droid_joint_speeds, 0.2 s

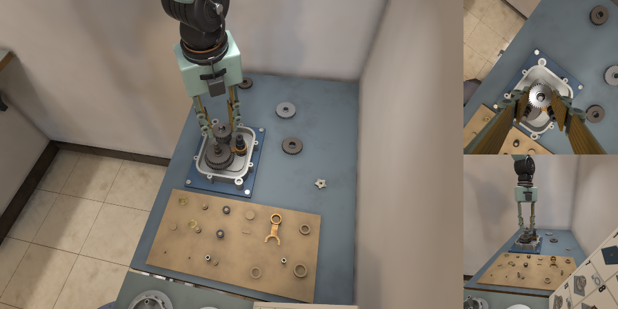R joints 27 39 113 0 29 -57, 662 -315 114, 0 0 -100, 50 -87 0, 49. Torso joints 155. Camera 213 -510 733, 50 20 -84, 23 -97 -10

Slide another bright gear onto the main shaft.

[0.00, 0.02, 0.00, 0.00, -0.01, 0.00, 0.77, 0.000]
